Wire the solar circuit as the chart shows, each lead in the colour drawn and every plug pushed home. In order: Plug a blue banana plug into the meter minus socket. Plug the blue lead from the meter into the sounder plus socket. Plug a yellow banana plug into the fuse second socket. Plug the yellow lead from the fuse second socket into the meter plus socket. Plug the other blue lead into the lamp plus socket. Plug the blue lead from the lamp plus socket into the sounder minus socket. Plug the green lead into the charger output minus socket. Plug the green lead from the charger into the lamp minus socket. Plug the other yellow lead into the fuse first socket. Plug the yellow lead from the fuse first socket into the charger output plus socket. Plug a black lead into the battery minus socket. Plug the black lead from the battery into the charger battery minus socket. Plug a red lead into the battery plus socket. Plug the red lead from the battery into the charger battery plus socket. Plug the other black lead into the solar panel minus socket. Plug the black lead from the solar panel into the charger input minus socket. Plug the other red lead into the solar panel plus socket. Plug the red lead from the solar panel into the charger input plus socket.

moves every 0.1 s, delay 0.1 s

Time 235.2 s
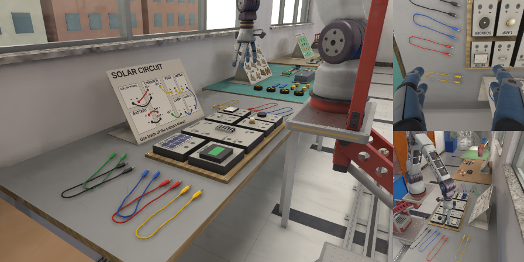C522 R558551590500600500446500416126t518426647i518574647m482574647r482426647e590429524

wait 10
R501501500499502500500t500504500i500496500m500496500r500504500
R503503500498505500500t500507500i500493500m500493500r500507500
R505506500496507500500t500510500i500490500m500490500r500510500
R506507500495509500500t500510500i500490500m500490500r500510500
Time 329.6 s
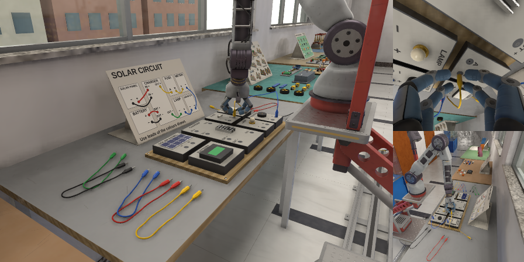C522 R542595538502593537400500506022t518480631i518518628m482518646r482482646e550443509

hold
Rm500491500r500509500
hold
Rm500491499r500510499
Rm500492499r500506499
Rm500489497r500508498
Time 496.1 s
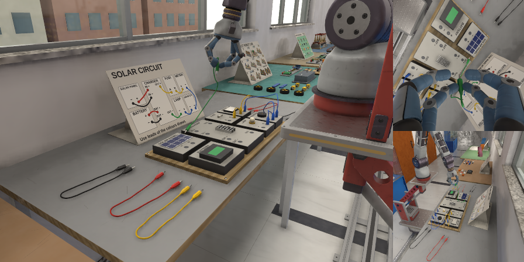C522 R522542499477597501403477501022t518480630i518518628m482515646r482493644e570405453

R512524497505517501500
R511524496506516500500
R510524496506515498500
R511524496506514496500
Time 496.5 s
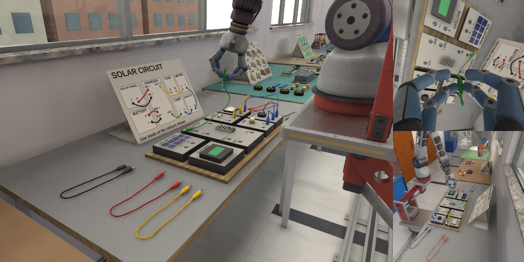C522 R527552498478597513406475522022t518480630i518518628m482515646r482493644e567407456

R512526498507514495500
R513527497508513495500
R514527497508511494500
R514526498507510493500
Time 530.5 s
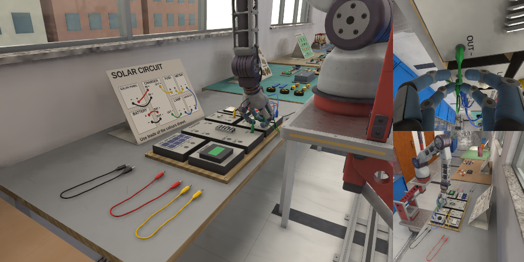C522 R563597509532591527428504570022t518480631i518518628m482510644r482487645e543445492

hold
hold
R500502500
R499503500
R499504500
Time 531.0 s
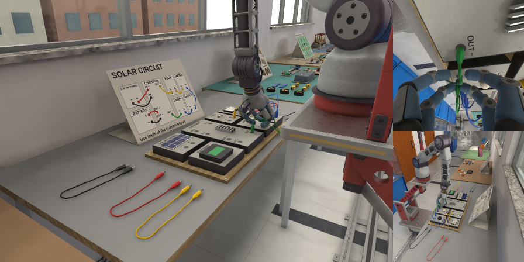C522 R563597509532591527428504570022t518480631i518518628m482510644r482487645e542446493

R500504500
R500504501
R500503501
hold
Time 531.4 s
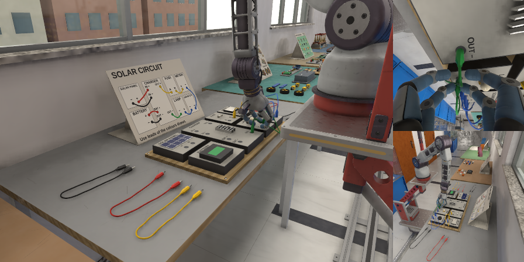C522 R563598509532591527428504570022t518480631i518518628m482509644r482487645e542447493

R500502500
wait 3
Rm500507499r500492500
Rr500492499
Rm500507498r500493498
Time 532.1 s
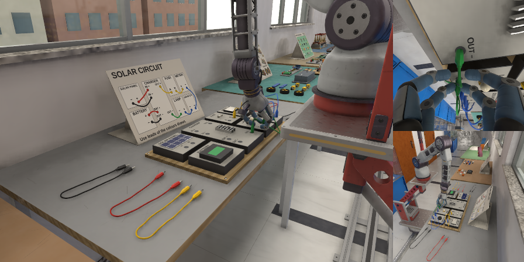C522 R563599509532591527428504570022t518480631i518518628m482511643r482484645e542447493

Rm500509501r500496500
Rm500504503r500501502
Rm500500503r500503502
Rm500498502r500503502
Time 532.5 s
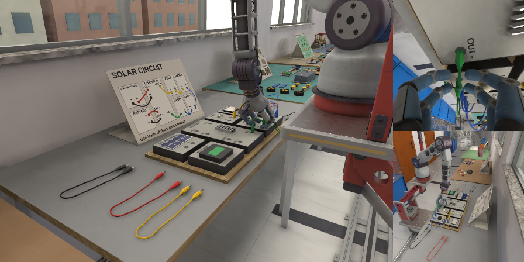C522 R563599509532591527428504570022t518480630i518518628m482520644r482479645e542448493

Rm500498502
hold
Rm500500501
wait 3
R501498500500500501500
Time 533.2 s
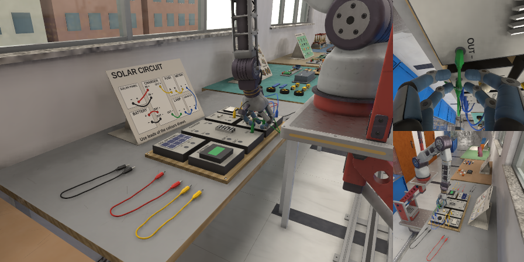C522 R563599509532591527428504570022t518480631i518518628m482518647r482482647e542447493

R502496500500500502500
R502493500500500503500
R501491500500500504500
R501492499500500504500
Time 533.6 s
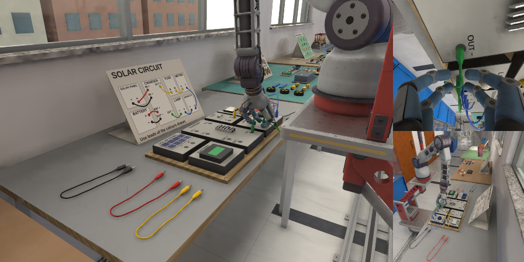C522 R563596509528592527428502570022t518480631i518518628m482518647r482482647e545444493

R501494500
R501497500500500501500
hold
hold
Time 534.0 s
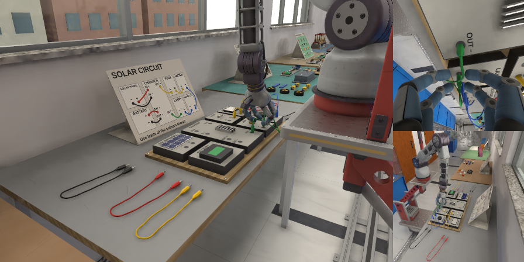C522 R564595509526593527428500570022t518480631i518518628m482518647r482482647e547442493

hold
Rm500491500r500509500
hold
Rm500490499r500510499
Rm500493499r500507499
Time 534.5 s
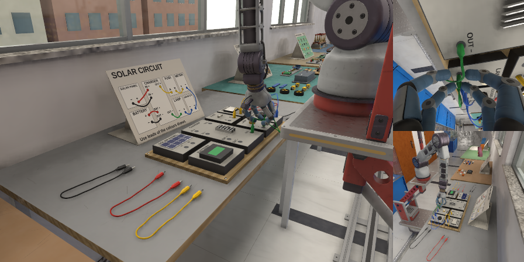C522 R564595509526593527428500570022t518480631i518518628m482511647r482489647e547442493

Rm500489497r500508498
Rm500486495r500512496
Rm500485493r500514494
Rm500485493r500515493
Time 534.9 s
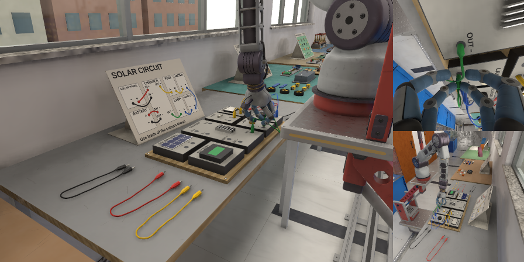C522 R564595509526593527428500570022t518480631i518518628m482510647r482490647e547442493

Rr500515493
Rm500485493
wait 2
R500501500
R500503500
R500504500
R500505500
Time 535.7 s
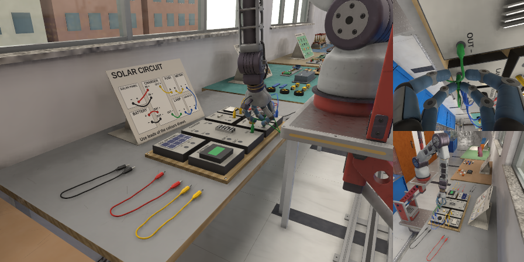C522 R564595509526592527428500570022t518480630i518518628m482510647r482490647e546443493

R500505500
R500505500
R500506500
R501507500m500495498r500505498
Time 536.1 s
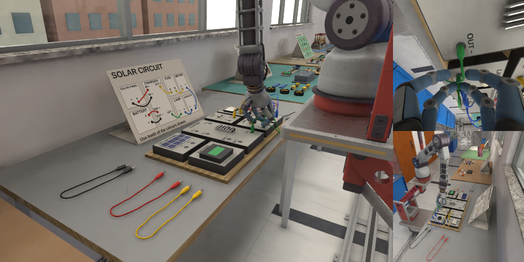C522 R564596509527592528428500570022t518480630i518518628m482510647r482490647e546444493

R501507500m500492497r500508497
R501506500m500488495r500512496
Rm500486495r500513496
hold
hold
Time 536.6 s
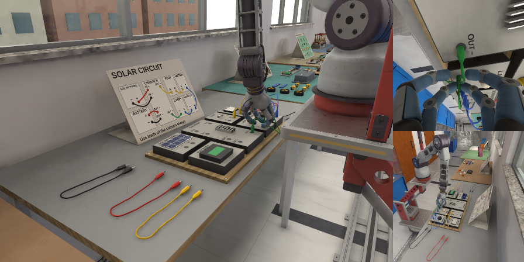C522 R564597509527592528428500570022t518480631i518518628m482511646r482490646e545445494

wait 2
R500503499
R500500499
R500498500
R500496500
R500496500m500494498r500504498
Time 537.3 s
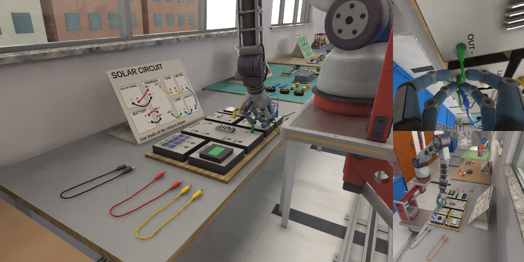C522 R564596509527592527428500570022t518480631i518518628m482511647r482491647e546444493

Rm500490496r500507496
Rm500487494r500507496
Rm500485493r500509495
Rr500511494
Rm500502498r500493499
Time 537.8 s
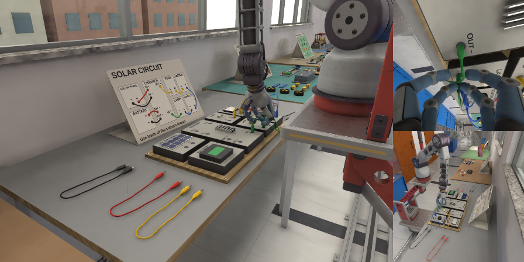C522 R564596509526593527428500570022t518480631i518518628m482509647r482491646e546443493

Rm500507499
Rr500493499
R500500500m500510501r500492501
Rm500505501r500496501
